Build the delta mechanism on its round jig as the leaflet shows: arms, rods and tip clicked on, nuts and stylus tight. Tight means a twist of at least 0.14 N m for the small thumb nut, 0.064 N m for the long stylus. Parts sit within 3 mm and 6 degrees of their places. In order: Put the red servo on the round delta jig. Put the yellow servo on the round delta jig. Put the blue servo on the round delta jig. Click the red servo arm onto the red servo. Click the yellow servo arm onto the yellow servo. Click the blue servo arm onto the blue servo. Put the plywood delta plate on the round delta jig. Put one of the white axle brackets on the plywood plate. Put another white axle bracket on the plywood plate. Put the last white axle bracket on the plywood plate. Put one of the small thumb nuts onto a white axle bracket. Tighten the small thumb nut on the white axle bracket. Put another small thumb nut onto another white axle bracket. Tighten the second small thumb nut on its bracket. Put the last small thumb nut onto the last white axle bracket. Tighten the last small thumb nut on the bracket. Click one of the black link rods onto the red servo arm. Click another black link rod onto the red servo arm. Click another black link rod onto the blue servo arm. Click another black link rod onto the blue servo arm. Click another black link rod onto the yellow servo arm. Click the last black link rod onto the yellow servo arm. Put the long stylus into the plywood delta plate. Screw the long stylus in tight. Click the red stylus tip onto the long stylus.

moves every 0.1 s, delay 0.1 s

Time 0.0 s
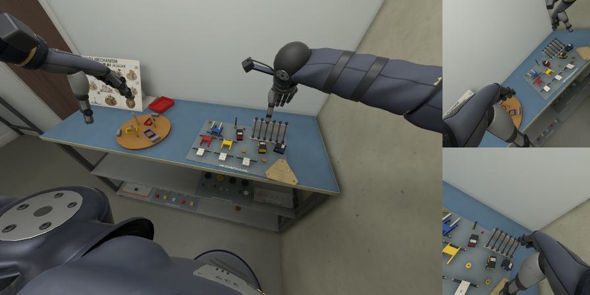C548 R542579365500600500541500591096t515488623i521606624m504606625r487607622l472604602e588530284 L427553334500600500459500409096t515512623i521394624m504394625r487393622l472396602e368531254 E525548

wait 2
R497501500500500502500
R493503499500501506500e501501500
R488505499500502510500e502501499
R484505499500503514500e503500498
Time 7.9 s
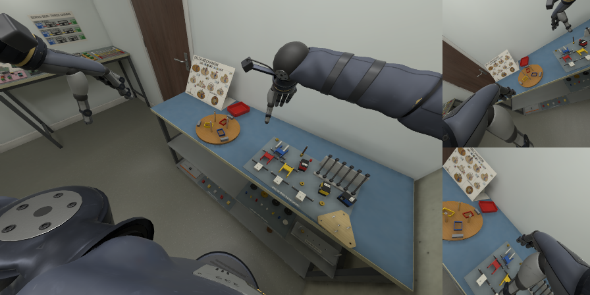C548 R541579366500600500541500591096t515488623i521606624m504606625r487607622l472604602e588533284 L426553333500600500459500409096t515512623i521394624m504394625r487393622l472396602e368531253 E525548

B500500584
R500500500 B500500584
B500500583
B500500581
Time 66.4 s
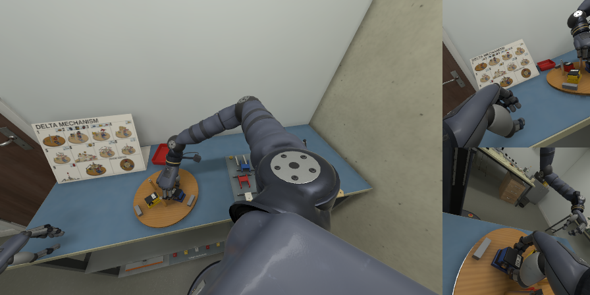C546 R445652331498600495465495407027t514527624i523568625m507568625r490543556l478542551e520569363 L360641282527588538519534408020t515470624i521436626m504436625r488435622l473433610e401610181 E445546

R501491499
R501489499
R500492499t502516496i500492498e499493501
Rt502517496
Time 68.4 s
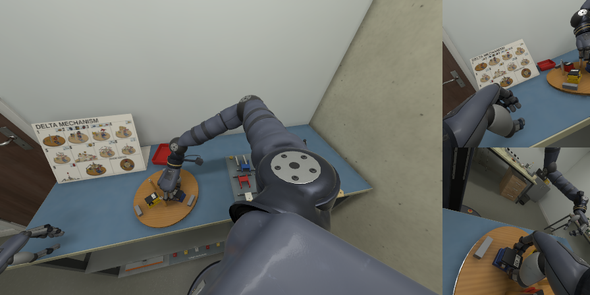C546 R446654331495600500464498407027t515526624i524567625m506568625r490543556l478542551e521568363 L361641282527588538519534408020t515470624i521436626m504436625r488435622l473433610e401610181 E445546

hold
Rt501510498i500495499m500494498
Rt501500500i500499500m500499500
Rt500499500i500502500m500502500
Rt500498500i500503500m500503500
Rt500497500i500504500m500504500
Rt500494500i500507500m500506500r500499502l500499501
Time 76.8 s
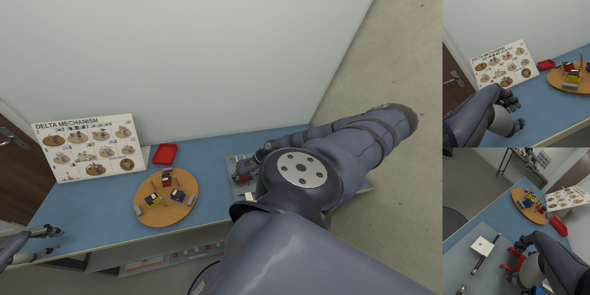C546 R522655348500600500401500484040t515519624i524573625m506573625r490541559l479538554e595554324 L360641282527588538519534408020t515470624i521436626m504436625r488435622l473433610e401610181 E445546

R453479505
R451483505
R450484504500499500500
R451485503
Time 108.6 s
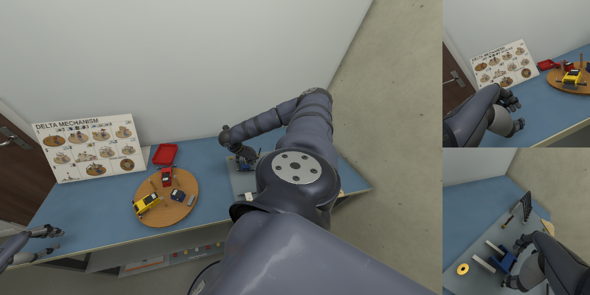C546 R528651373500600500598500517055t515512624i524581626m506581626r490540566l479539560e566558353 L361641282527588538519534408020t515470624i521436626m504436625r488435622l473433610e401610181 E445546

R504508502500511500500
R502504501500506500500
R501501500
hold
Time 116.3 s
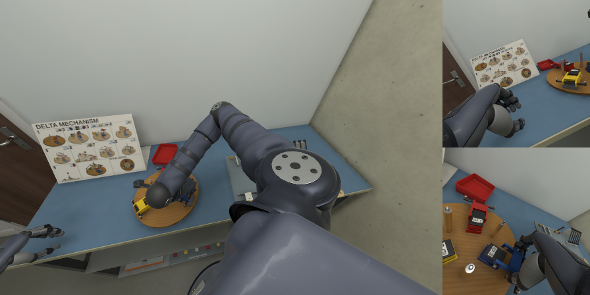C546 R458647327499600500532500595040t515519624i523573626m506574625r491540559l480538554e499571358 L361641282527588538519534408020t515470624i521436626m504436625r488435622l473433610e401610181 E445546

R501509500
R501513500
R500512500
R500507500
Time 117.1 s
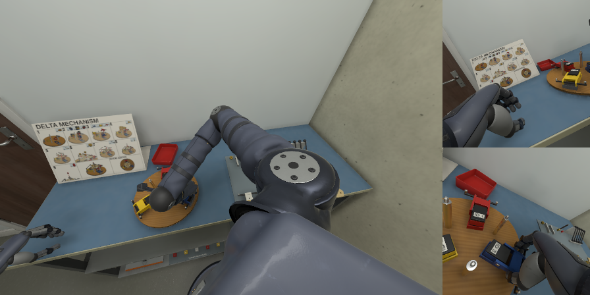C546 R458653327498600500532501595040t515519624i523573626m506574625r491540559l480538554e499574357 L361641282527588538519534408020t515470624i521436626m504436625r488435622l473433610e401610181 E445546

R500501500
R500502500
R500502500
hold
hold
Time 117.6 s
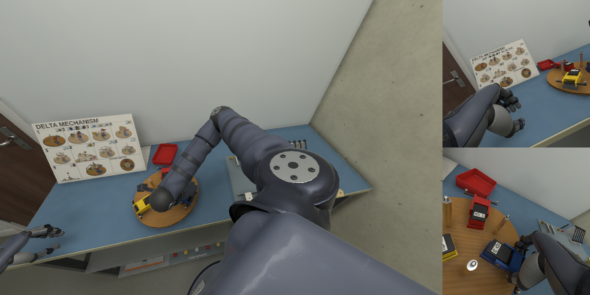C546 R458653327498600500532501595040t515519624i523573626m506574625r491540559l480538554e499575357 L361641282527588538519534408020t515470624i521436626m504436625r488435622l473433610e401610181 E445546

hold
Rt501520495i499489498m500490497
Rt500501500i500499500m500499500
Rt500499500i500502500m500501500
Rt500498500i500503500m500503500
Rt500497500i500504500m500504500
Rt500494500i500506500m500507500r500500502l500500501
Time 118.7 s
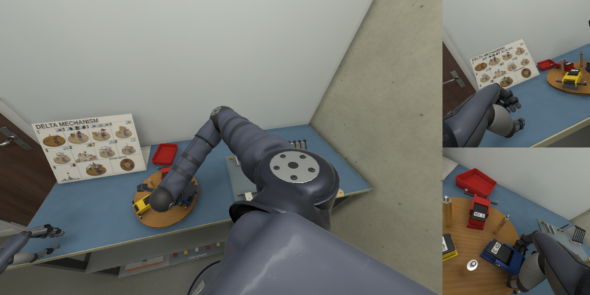C546 R458653327498600500532501595054t515512624i523581626m506581625r490540562l479538557e499575357 L361641282527588538519534408020t515470624i521436626m504436625r488435622l473433610e401610181 E445546

Rr500500502
Rr500500502
Rl500500501
R498500501
R494501502500500499500r500500501
R491501502
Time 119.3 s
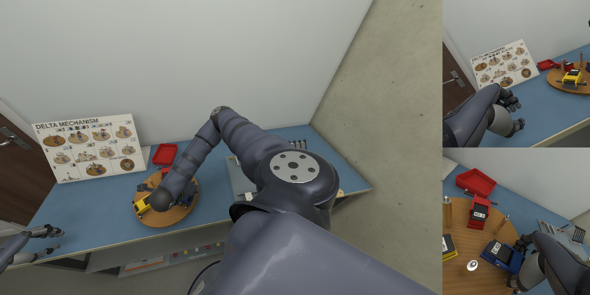C546 R458653327498600500532501595053t515513624i523581626m506581625r490540566l479539559e498575357 L361641282527588538519534408020t515470624i521436626m504436625r488435622l473433610e401610181 E445546

R490501502500499499500
R492500502
hold
hold
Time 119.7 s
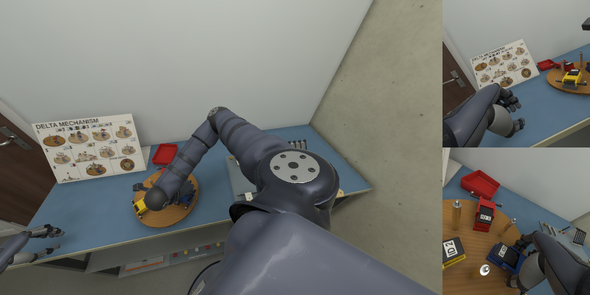C546 R454654328500600500531500595053t515513624i523581626m506581625r490540566l479539560e496575356 L361641282527588538519534408020t515470624i521436626m504436625r488435622l473433610e401610181 E445546

hold
hold
Rt500504500i500496500m500496500
Rt500505500i500495500m500495500
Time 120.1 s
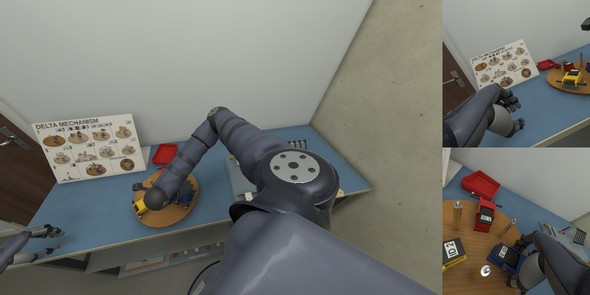C546 R454654328500600500531500595053t515513624i523581626m506581625r490540566l479539560e496575356 L361641282527588538519534408020t515470624i521436626m504436625r488435622l473433610e401610181 E445546

Ri500495500m500495500
Rt500504500i500494500m501495500
Rt500504500i500497500m501495500
Rt501507499i500496499m500496499r500500499
Rt502522495i499489497m499491496r500500497l500501498
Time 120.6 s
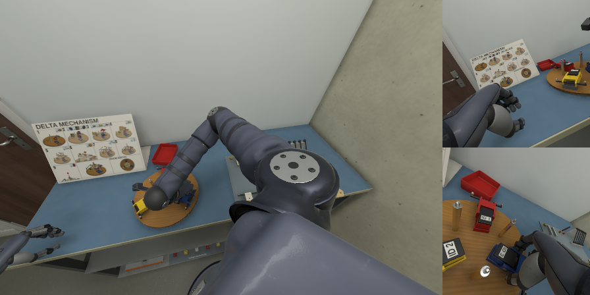C546 R454654328500600500531500595043t515517625i524575626m507575626r490540566l479539560e496575356 L361641282527588538519534408020t515470624i521436626m504436625r488435622l473433610e401610181 E445546

Rt503535489i498482495m499484494l501500497
Rt503537487i498481495m499482493r500500497
Rt503538487i498479495m500481494r500500497l501501498
Rt503537487r500500497l501500498
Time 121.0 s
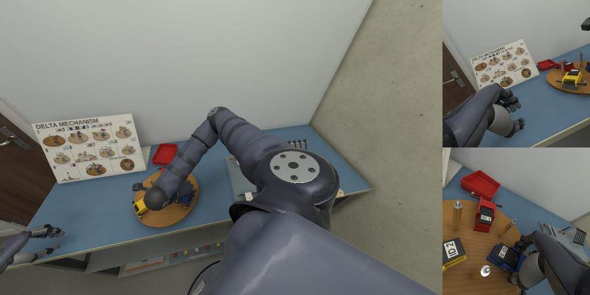C546 R454654328500600500531500595040t515520624i523574625m506574625r490540563l479539557e496575356 L361641282527588538519534408020t515470624i521436626m504436625r488435622l473433610e401610181 E445546

Rr500500497l500500498
Rr500500497l500500498
Rm499480493l501498499
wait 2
Rl501500500
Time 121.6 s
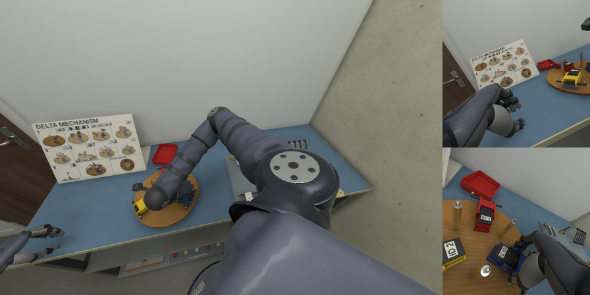C546 R454654328500600500531500595040t515520624i524574625m507575625r490540559l480538554e496575356 L361641282527588538519534408020t515470624i521436626m504436625r488435622l473433610e401610181 E445546

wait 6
R500502500
R500504500501501499500
R501507499e495501498
R501511499
R501514500
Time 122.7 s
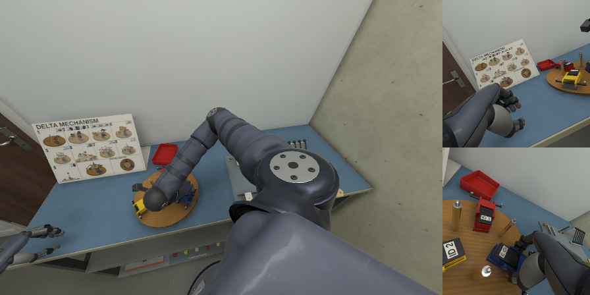C545 R454654328500600501532499595040t515520624i524574625m507575625r490540559l480538554e495575356 L360641282527588538519534408020t515470624i521436626m504436625r488435622l473433610e401610182 E445546

R501516500499500500500
hold
R501514500
R501508500
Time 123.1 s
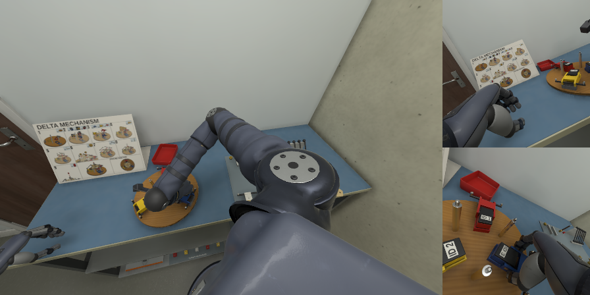C545 R453655329499600501532499595039t514520624i523574625m507574624r490540559l480538554e494575357 L360641282526588538519534408020t515470624i521436626m504436625r488435622l473433610e401611183 E445546

R501501500
R501498500
R501496499
R501496499
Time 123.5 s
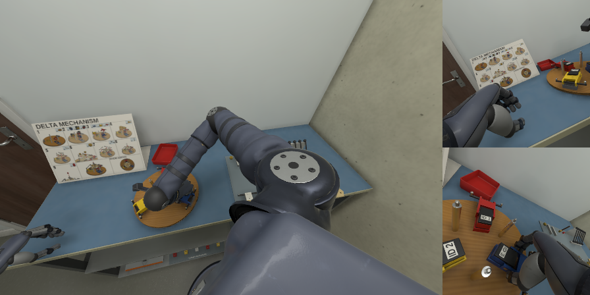C546 R454654328500600500532500595040t514519624i524574625m507574625r490540559l480538554e496575356 L361641282527588538519534408020t515470624i521436626m504436625r488435622l473433610e401610181 E445546

hold
hold
hold
R500501500
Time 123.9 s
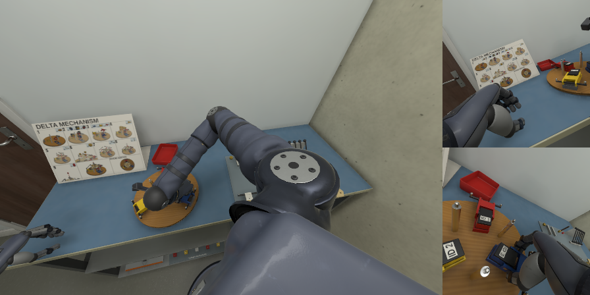C546 R454653328500600501532500595040t515519624i524574625m507574625r490540559l480538554e496574356 L361641282527588538519534408020t515470624i521436626m504436625r488435622l473433610e401610181 E445546

R500502500
R500502499
hold
hold
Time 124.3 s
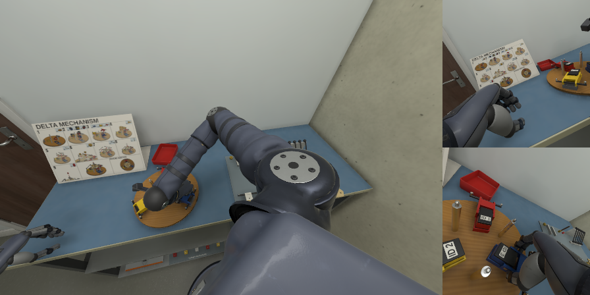C546 R454654328500600501532500595040t514519624i524574625m507574625r490540559l480538554e495575356 L361641282527588538519534408020t515470624i521436626m504436625r488435622l473433610e401610181 E445546

Rt503529492i498484497m499485496l500500501
Rt501510498i499495499m500495499l499500500
Rt500499500i500501500m500501500l501500500
Rt500498500i500502500m500502500l501500500
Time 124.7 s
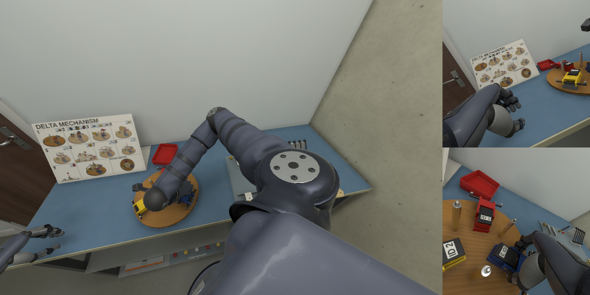C546 R454654328500600501532499595041t515519624i523575626m507575625r490540559l479538554e495575356 L361641282527588538519534408020t515470624i521436626m504436625r488435622l473433610e401610181 E445546

Rt500497500i500503500m500503500l501500500
R500500500t500496500i500504500m500503500
Rt500493500i500507500m500506500r500500502l500500502
Rt500495500i500504500m500504500
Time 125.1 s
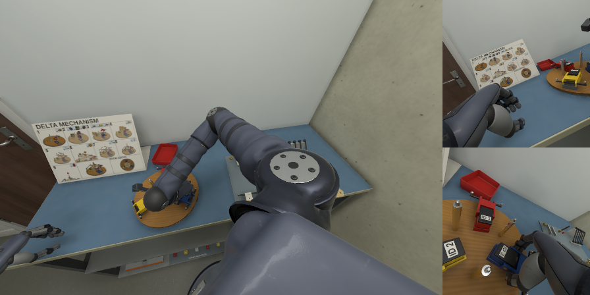C546 R454654328500600500532500595049t514515624i523579626m507579625r490540559l479538554e495575356 L361641282527588538519534408020t515470624i521436626m504436625r488435622l473433610e401610181 E445546

Rt501498500i500501500m500502500r500501504l500501504
Rr500500504
Rr500500504l500501503
hold
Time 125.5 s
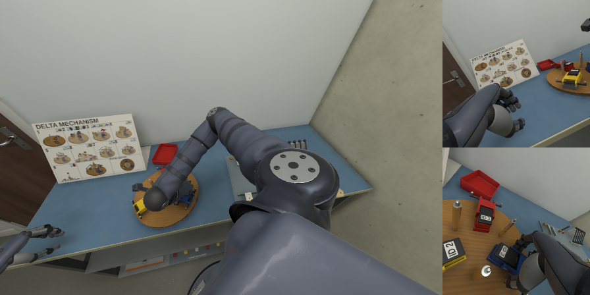C546 R454654328500600500532500595055t515512624i523581626m507582625r490540563l479539558e495575356 L361641282527588538519534408020t515470624i521436626m504436625r488435622l473433610e401610181 E445546

Rr500500502
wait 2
R501492500
R501484500
R500482500e500488503
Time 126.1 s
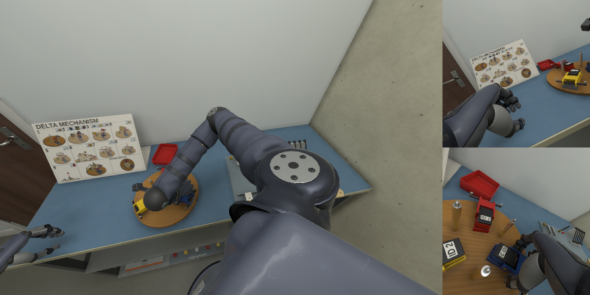C546 R454653328500600501532500595055t515512624i523581626m507582625r490540566l479539559e496574356 L361641282527588538519534408020t515470624i521436626m504436625r488435622l473433610e401610181 E445546

R500485500
R500491500
hold
hold
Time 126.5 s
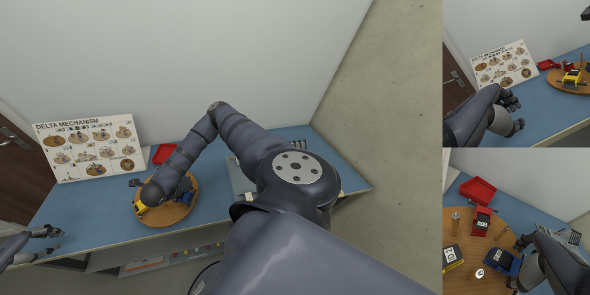C546 R454647328500600501532500595055t515512624i523581626m507582625r490540566l479539559e496571357 L361641282527588538519534408020t515470624i521436626m504436625r488435622l473433610e401610182 E445546

hold
Ri500501500m499499500
Rt500495501i499507501m499488495
Rt500486501i496516500m498470479
Rt500480500i495520499m499465461
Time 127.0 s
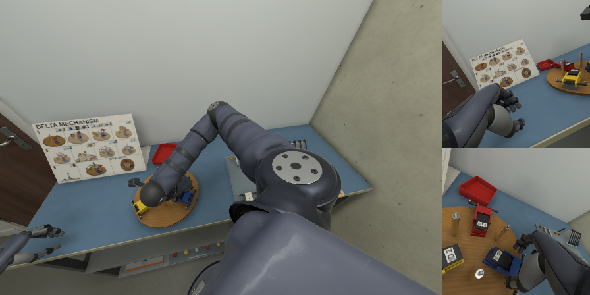C546 R454647328500600501532500595056t515509624i523585626m506575623r490540566l479539559e496571357 L361641282527588538519534408020t515470624i521436626m504436625r488435622l473433610e401610182 E445546

Rt500481498i494516497m501476457
Ri495509498m501490471
Rm501499488
Rm500500495
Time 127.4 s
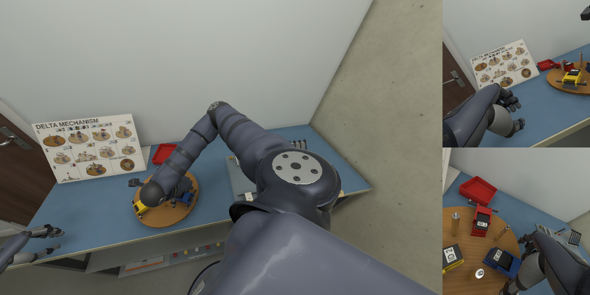C546 R454647328500600500532500595071t515488623i516605624m506544577r490540566l479539559e496571357 L361641282527588538519534408020t515470624i521436626m504436625r488435622l473433610e401610181 E445546

hold
hold
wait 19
R508493501499499500500t500505501i500495501
R518486503497498501500t500514502i500485502
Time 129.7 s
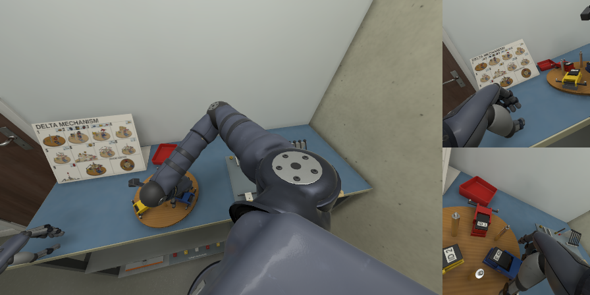C546 R454646328500600500532500595072t515488623i515605624m506544574r490540566l479539559e496571357 L361641282527588538519534408020t515470624i521436626m504436625r488435622l473433610e401610181 E445546

R533487507496496501500t500516500i500484498
R547493510495495501500t500513497i500487494
R553498513495495501500t500510491i500488485
R553501514495495502500t501512484i501489485e571487504
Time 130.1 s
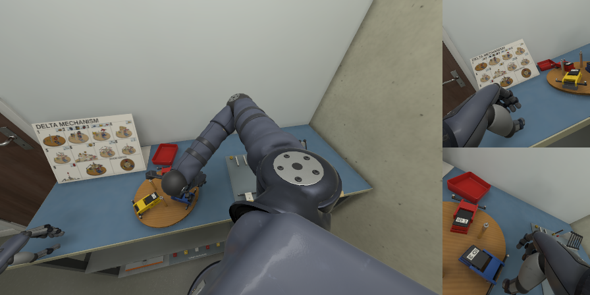C546 R470642331499600494526506596045t515505623i515586621m506544574r490540566l479539559e512566362 L361641282527588538519534408020t515470624i521436626m504436625r488435622l473433610e401610181 E445546

R552502515495495501500t501509486i501490489
R551502515495494501500t501511490i501490496
R552503516495494501500t501511496i501490499
R552504517496494501500i502488500
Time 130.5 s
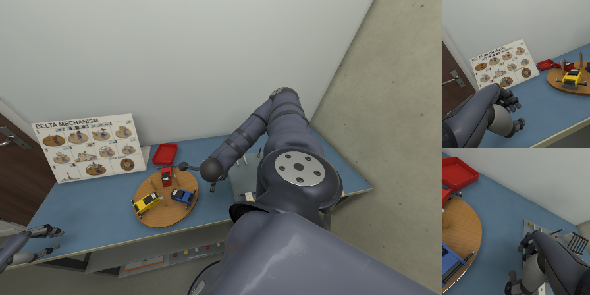C546 R492643337497599486517514597025t517518607i517572608m506544574r490540566l479539559e546561361 L361641282527588538519534408020t515470624i521436626m504436625r488435622l473433610e401610181 E445546

R552503517496494500500t501509500i501495500
R552503516496494500500t500506500i500495500
R552503516497494501500t500505500i500497500
R552503515497494500500t499500499i500497499e549480442
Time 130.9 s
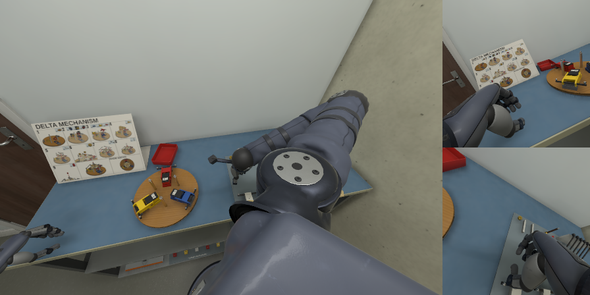C546 R515644344498598479508521597010t517529607i518564608m506544574r490540566l479539559e581554342 L360641282527588538519534408020t515470624i521436626m504436625r488435622l473433610e401610181 E445546

R552503513497493500500t500503497i502490496m500500498r500500498l500500499
R552503511498493500500t500502500i500499500m500500501r499500500l500500501
R553503509499493500500m500500501
R553503506499492500500t501505499i500497499m501500500r500500499l500500499
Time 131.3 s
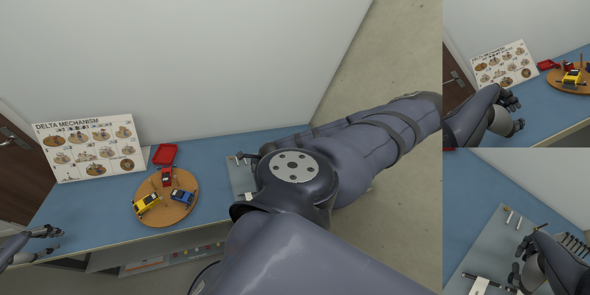C546 R538646350500597476498524597004t517532606i519558607m506544573r490540565l479539559e597544319 L360641282527588538519534408020t515470624i521436626m504436625r488435622l473433610e401610181 E445546

R553503503499491500500t501501500i500501500m500500501r500500501l501500500
R553504500500491500500
R553504498501491500500t500498501m500500501l500500501
R553504495501491501500
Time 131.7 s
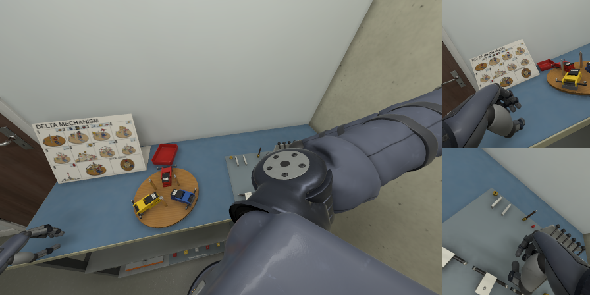C546 R561648351504597475485525596003t518533606i518560607m506544575r490540566l479539560e600532308 L361641282527588538519534408020t515470624i521436626m504436625r488435622l473433610e401610181 E445546

R553504493502490501500
R552503491504490501500
R552503490505490502500
R553504490506490502500
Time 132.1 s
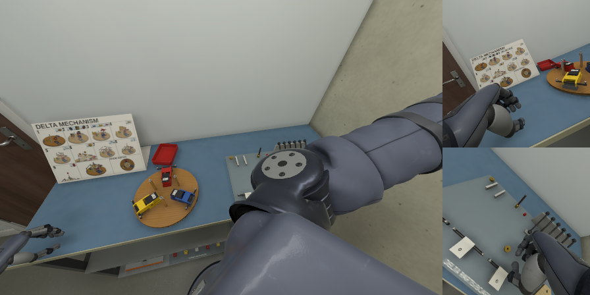C546 R584649348506598480471521593004t518533606i518561607m507544575r490540566l478539560e600526302 L361641282527588538519534408020t515470624i521436626m504436625r488435622l473433610e401610181 E445546

R553504491507489503500
R553505492508489504500
R553507493509489504500
R551509495510489505500
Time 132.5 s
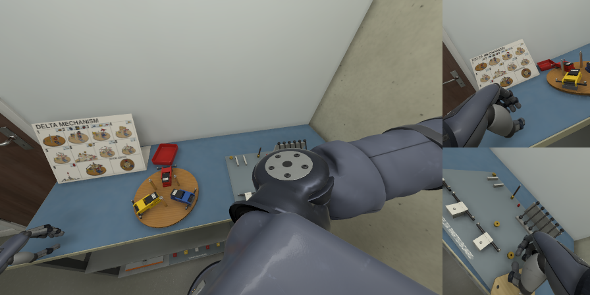C546 R607651345503600492455509589004t518533606i518561607m507544575r490540566l478539560e603531294 L361641282527588538519534408020t515470624i521436626m504436625r488435622l473433610e401610181 E445546

R543511498509491505500e509542488
R531513500507493505500e506544485
R518512499505495503500e504537487
R508510499503497502500e501523492
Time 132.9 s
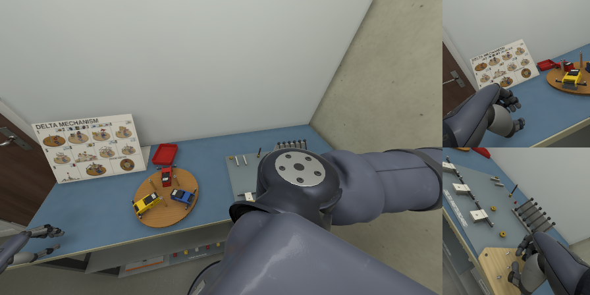C546 R623656344496600504444494582004t518533606i518561607m507544575r490540566l478539560e607549287 L360641282527588538519534408020t515470624i521436626m504436625r488435622l473433610e401610181 E445546

R502505500
hold
hold
hold
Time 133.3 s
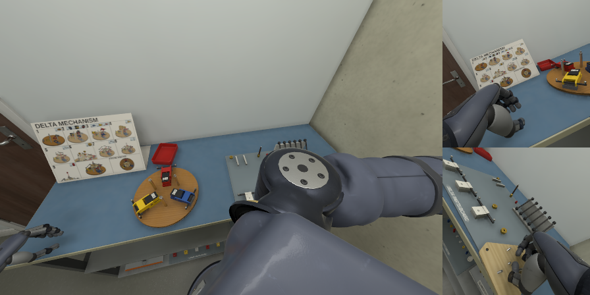C546 R625657344494600506442492581004t518533606i518561607m507544575r490540566l478539560e607554285 L361640282527588538519534408020t515470624i521436626m504436625r488435622l473433610e401610181 E445546

R501501499501501499500
R501503499
R500510499
R500516500e499519496
R500515501
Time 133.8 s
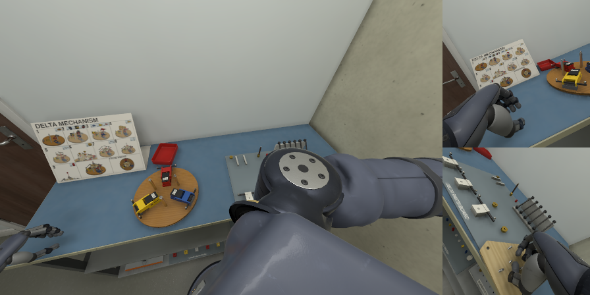C546 R625659344495600507443492582004t518533606i518561607m507544575r490540566l478539560e607556285 L361640282527588538519534408020t515470624i521436626m504436625r488435622l473433610e401610181 E445546

R500509500
R500504500
hold
hold
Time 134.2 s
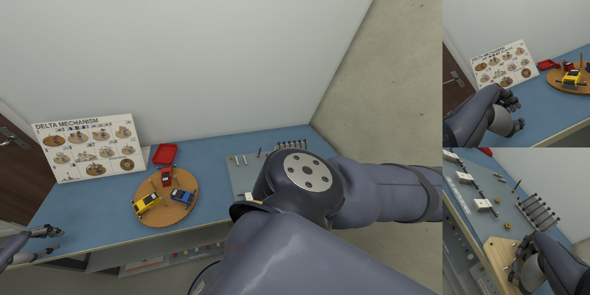C546 R625664344495600507443492582004t518533606i518561607m507544575r490540566l478539560e607562284 L361641282527588538519534408020t515470624i521436626m504436625r488435622l473433610e401610182 E445546

hold
Rt500503501i500497501
Rt500504501i500496501
Ri500495500
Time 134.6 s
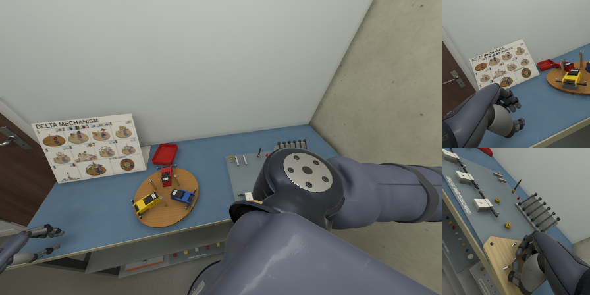C546 R625664344496600507443492582002t518534606i518559608m507544575r490540566l478539560e607562284 L361641282527588538519534408020t515470624i521436626m504436625r488435622l473433610e401610182 E445546

Ri501495500
Rt500501501i501495500
Rt500501501i500501500
Rt500502500i500501500
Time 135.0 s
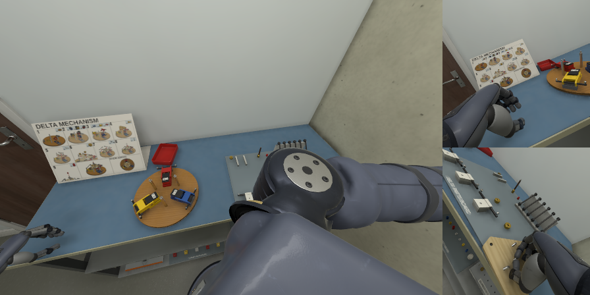C546 R625664344496600507443492582000t518538606i519556608m507544574r490540566l478539560e607562284 L361641282527588538519534408020t515470624i521436626m504436625r488435622l473433610e401610182 E445546

Rt500499499i500498499r500500499
Rt500501498i501494497m500500497r500500498l501500498
Rt500503497i501492496r500500497l501500497
Ri501494498m500500497r500500497
Rt501504499i501496499m500500497r500500497l501500497
Rt500502500i500498500m500500497r500500497
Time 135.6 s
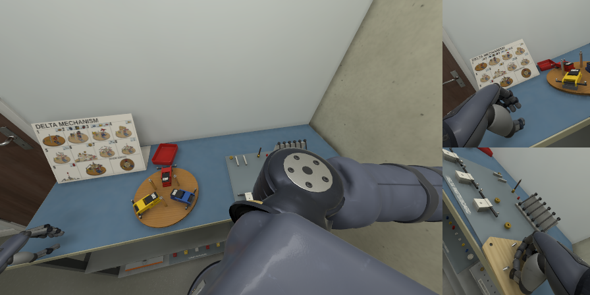C546 R625665344495600507443492582000t518538605i519553607m507544572r490540563l479539557e607562284 L361641282527588538519534408020t515470624i521436626m504436625r488435622l473433610e401610181 E445546

Rm500500497r500500497l500500498
Ri500498499m500500497l500500498
Rr500501498l501499499
hold
hold
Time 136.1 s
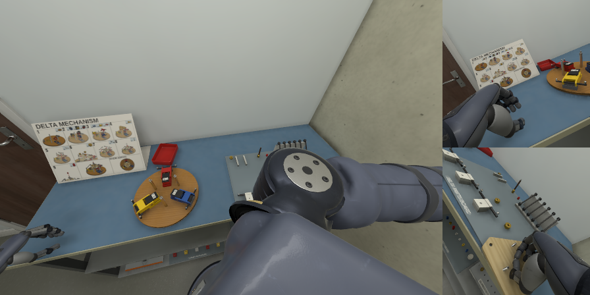C546 R625664344495600507443492582000t518537605i519553608m507544567r490540559l479539554e607562284 L361641282527588538519534408020t515470624i521436626m504436625r488435622l473433610e401610181 E445546

Rm500500499
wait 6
R499489500501499500500
R494478500501498500500
R479473499500495500500l500499500e501465497 Le500499500
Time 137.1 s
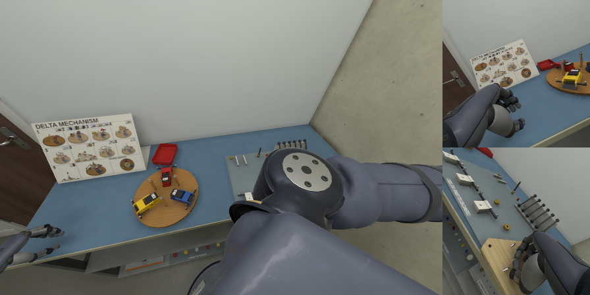C546 R624661344496600508442491581000t517537606i519553608m507544566r490541559l480538554e607560283 L360641282527589538519534408020t515470624i521436626m504436625r488435622l473433610e401610181 E445546

R463473498500493500500e499458500
R452479498500491500500e497461501
R448486498500491500500e497471504
R447491498500491500500e496476506
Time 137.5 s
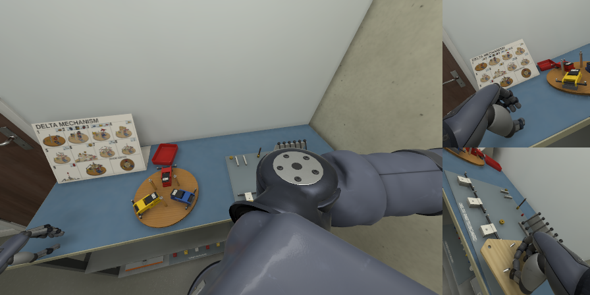C546 R608652343495600507433492574000t517537606i519553608m507544566r490541559l479537554e607545283 L361641282527588538519534408020t515470624i521436626m504436625r488435622l473433610e401610181 E445546

R447492499500491501500e496480510
R447494498500491501500e495481516
R447494498500491500500
R446494498500491500500
